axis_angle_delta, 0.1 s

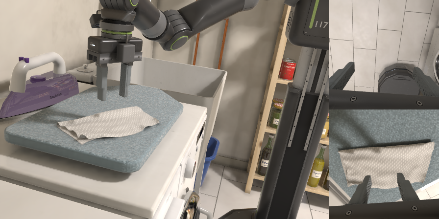R 558 -517 122, 0 0 -100, -88 48 0, 48. L 641 234 82, 0 0 -100, 0 -100 0, 110. Camera 1178 -245 334, -92 -22 -33, -28 95 11

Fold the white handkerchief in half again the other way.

right position: -0.1 0.0 -1.9
left position: 0.0 0.0 0.0; rotation: -0.79 -0.61 -0.07 0.1
